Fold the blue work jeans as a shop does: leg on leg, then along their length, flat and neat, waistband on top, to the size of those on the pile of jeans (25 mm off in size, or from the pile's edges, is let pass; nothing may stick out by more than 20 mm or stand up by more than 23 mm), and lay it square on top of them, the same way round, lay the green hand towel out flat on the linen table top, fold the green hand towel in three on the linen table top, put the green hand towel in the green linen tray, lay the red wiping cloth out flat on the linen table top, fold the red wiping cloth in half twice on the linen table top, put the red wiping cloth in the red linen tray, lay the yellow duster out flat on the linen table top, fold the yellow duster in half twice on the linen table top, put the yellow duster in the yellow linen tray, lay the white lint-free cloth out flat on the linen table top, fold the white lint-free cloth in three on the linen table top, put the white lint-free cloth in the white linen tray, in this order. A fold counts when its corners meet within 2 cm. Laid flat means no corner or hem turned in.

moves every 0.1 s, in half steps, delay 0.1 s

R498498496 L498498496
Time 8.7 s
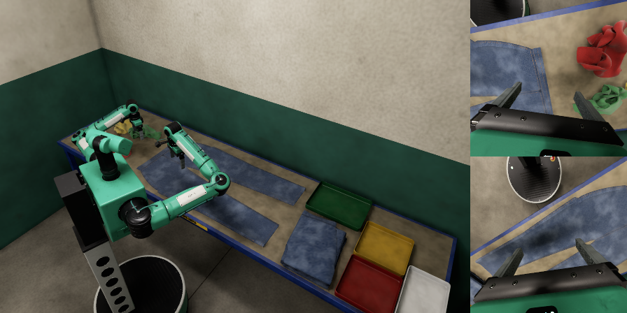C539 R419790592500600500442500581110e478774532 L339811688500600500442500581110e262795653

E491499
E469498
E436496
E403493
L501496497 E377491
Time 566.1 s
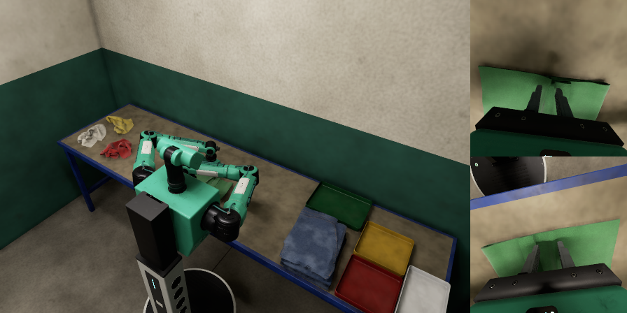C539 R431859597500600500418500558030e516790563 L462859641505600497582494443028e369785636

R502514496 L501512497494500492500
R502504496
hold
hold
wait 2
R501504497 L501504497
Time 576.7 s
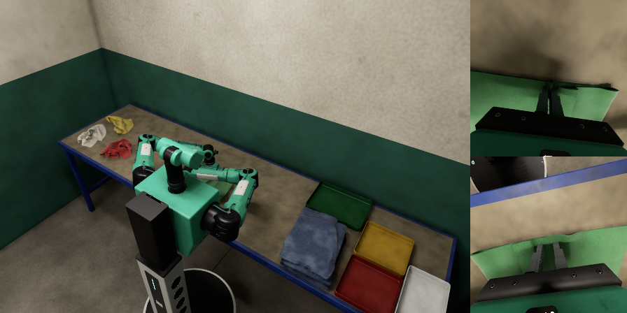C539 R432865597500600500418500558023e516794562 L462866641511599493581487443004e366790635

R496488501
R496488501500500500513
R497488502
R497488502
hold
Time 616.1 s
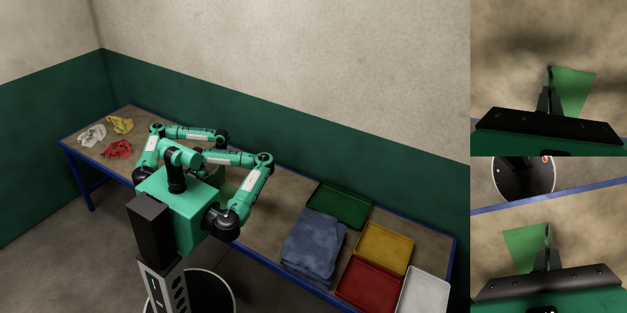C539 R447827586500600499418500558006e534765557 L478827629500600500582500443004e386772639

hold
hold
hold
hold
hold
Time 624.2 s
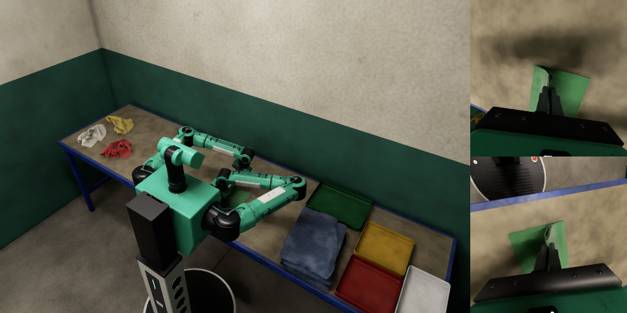C539 R471838569477596517422471555004e570776527 L501838613476596517578529445004e427774630

R479470515493500490500 L477470513492500488500
R475474513492500488500 L476474514492498488500
R474472515492500488500 L476474514493498490500
R474476515492500488500 L474476515492500488500
R474478515492500488500 L474478515492500488500
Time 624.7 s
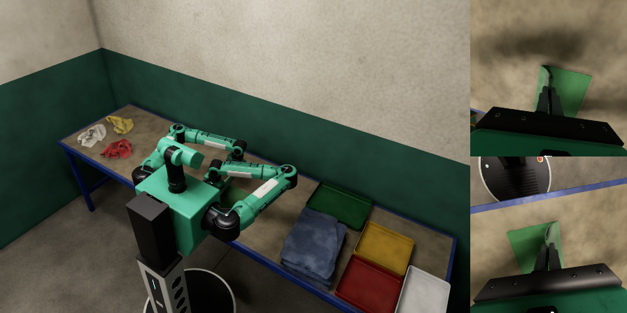C539 R464831574486598510419483557004e561768538 L495831618485598510581518444004e415772635

R473478516492500488500 L474478515492500488500
R474478515492500488500 L474478515492500488500
R475480517492500488500 L474480515490500490500
R475480517492500488500 L475480517490500490500
R479484512494500492500 L480484514493500490500
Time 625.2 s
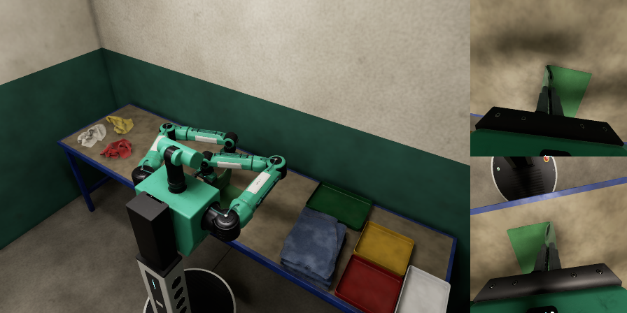C539 R458826579496600502418496558004e548762548 L488826623495600503582505443004e400772638

R485488506495500493500 L486488507495500493500
R494492502
L501496497
hold
hold
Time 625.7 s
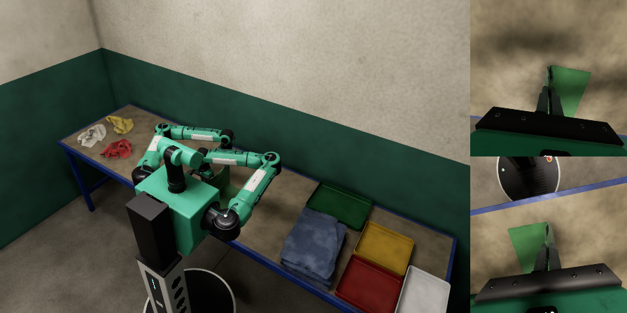C539 R455824580500600500418500558004e542760552 L486824624499600500582500443004e394773638

hold
hold
R502500496
R504500495 L501496494
R504498495
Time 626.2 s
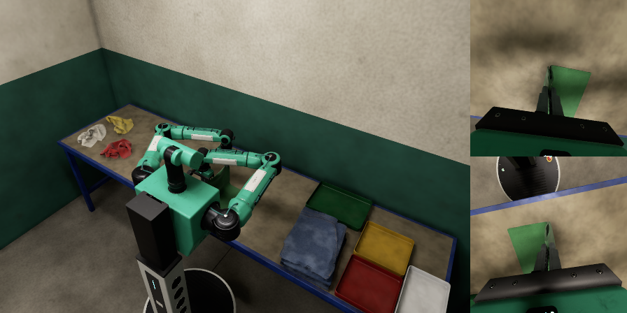C539 R455824580500600500418500558004e542760552 L485824625499600500582500443004e394773638

L502498496
hold
hold
hold
hold
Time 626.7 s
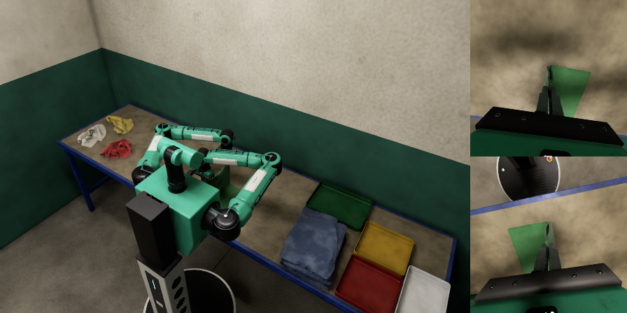C539 R455824580500600500418500558004e543760552 L486824624499600500582500443004e394772638

hold
hold
hold
hold
hold
R505502494501500502500 L505502494503500501500
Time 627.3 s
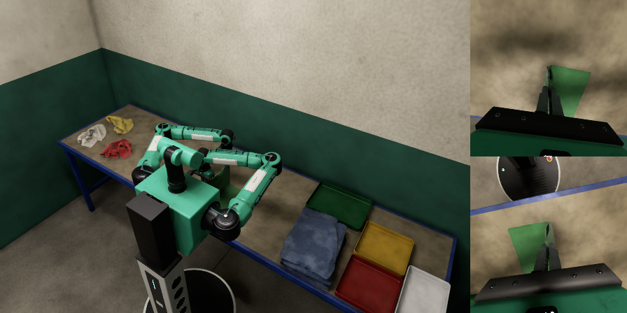C539 R455824580500600500418500558004e543760552 L486824624499600500582500443004e394772638

R511508488503500505500e523504484 L512506489505500504500e525494497
R518512483506500508500 L518510483506500508500
R521514481508500512500 L522514482507500510500
R524516481508500512500 L524516481507500510500
R522520482507500510500 L522518482507500510500
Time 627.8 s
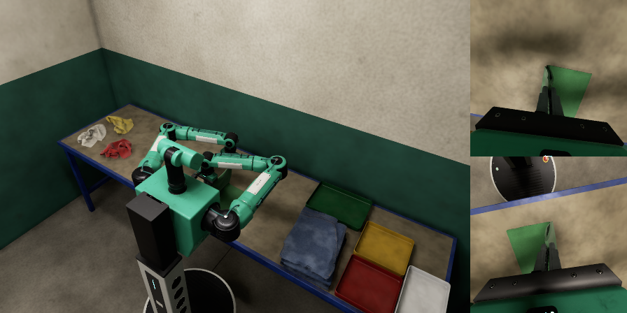C539 R459827577493600505419492557004e549762547 L490827622493600504582508443004e401771638

R520520484506500508500 L520518484508500509500
R519520482508500509500 L519518485508500509500
R519520482508500509500 L519518482507500510500
R520520484507500510500 L520518484507500510500
R520520484506500508500 L520520484507500510500
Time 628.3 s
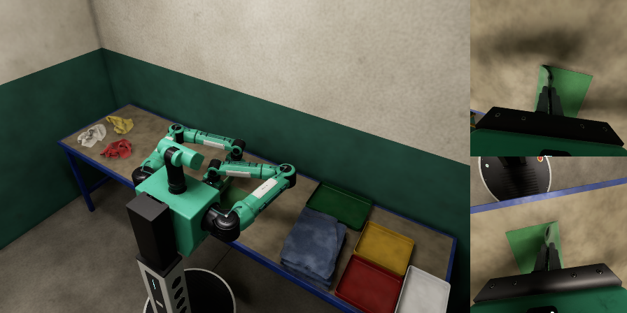C539 R464832574486598511420482557004e559768539 L495832618485598510581518444004e413772635

R520518484506500508500 L520520484506500508500
R520518484506500508500 L519518482507500507500
R519518482506500508500 L518518483507500507500
R520518484506500508500 L520518484506500508500
R519520485506500508500 L520518484506500508500
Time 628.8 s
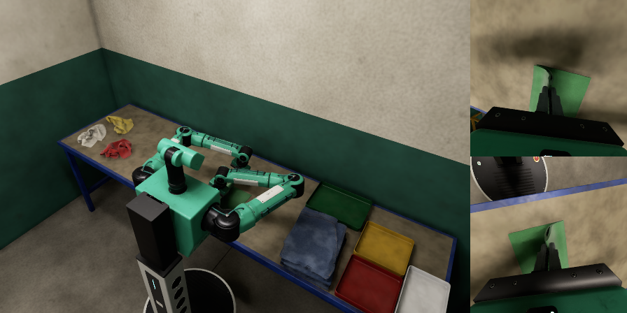C539 R471838569477596516421472555004e568775529 L501838613477596516579528445004e424774631

R519520485506500508500 L520520484506500508500
R518520483505500507500e525516459 L519520485506500505500e541504482
R517520486505500507500 L517522486506500505500
R517520486506500508500 L514522485505502507500
R517524486506500508500 L514524485506500508500
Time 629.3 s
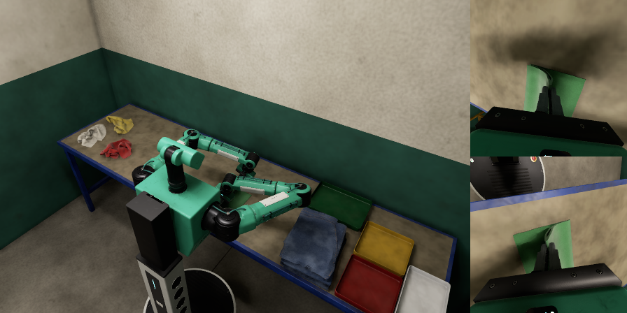C539 R476844565471594520424465554004e575780519 L507844610471593520577536447004e434776626

R515522487506500505500 L518520488507500507500
R514524488506500505500 L515522487505500507500
R514524488506500508500 L513524487505500507500
R514524485506500508500 L514524488505500507500
R514524485505500507500 L515524487506500505500
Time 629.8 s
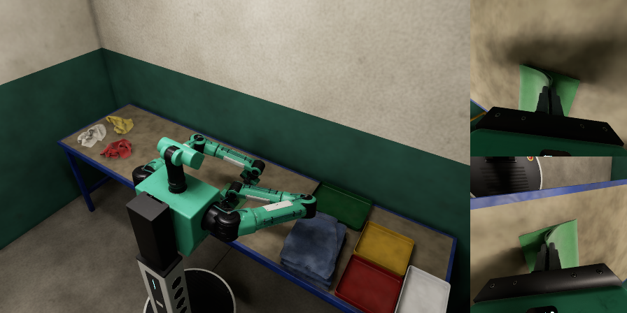C539 R481851562465590525426457552004e580787507 L511851606464590525574543448004e443780621

R514526488505500507500 L514524488506500505500
R512526489506500508500 L512526489506502508500
R512526489506502508500 L510528490506500508500
R510526490505500507500 L510526490506500505500
R509522492505500504500e506508474 L509520492505500504500
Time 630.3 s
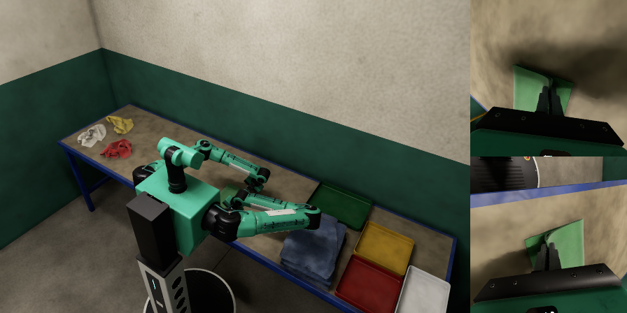C539 R485858559459586529430450550004e584793495 L515859603458586529571551451004e452785614

R505514494503500505500 L505514494503500505500
R501504497
hold
R497500499
hold
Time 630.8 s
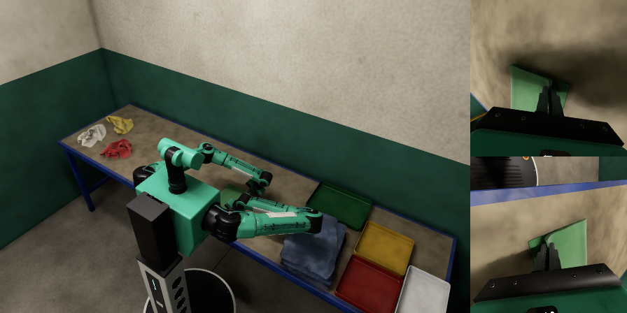C539 R486861558456585530431447549004e585794491 L517861602456585530569553452004e455788610

hold
hold
R496498501
L496498501
R496498501
hold
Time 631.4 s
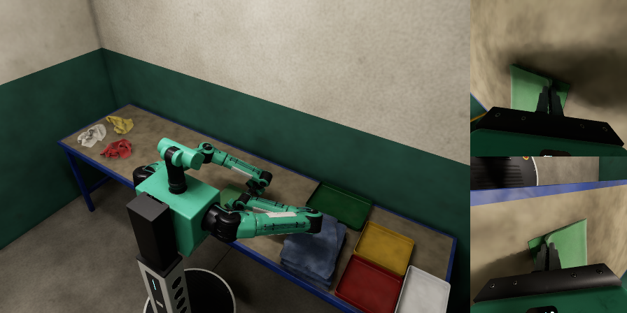C539 R486861558456585530431447549004e585794491 L517861603456585530569553452004e455787610

hold
R492488503499500496500 L494488502499500498500e495488506
R487476506498500494500 L489474505497500495500
R482464510494500492500 L484464509494500492500
R481458511493500490500 L482458510493500490500
R479456512493500490500 L482456510493500490500
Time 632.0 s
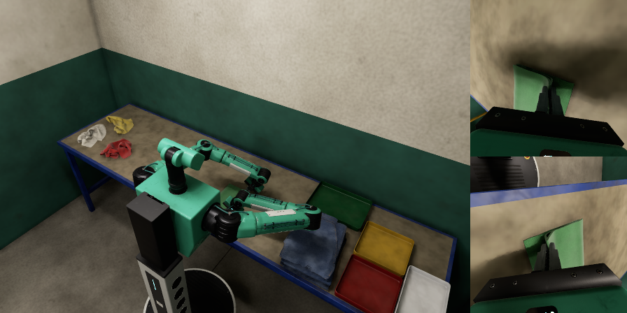C539 R484857560460587529429451550004e584792496 L515857604459587529571550450004e451784614

R479456512493500490500 L481456511493500490500
R479458512493500490500 L479456512493500490500
R476460514492500488500e479458561 L476458514492500491500
R474462515492500488500 L474460515490500490500
R475460517492500488500 L475458517492500488500
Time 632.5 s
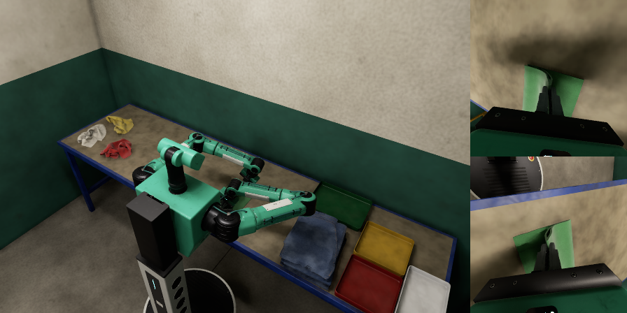C539 R479846563468592523425461553004e579783511 L510846607468592523575540447004e441778623

R475460517492500488500 L474460515492498488500
R474460515491500487500 L476460514492498488500
R474460515492500488500 L474460515492500488500e452482526
R474462515492500488500 L474460515492500488500
R474462515491500487500 L474462515492500488500
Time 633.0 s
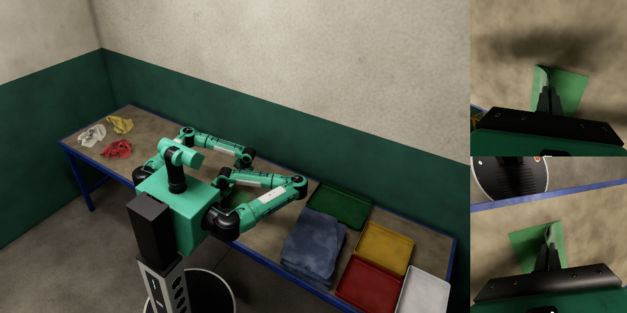C539 R473836567478596516421472555004e570772527 L504836611477596516579528445004e427773630

R474464515491500487500 L474464515489500488500
R474466518490500485500 L474464518490500485500
R471468518490500485500 L474464518490500485500
R471466518489500484500 L471466518490500485500
R473468516490500485500 L473468516490500485500
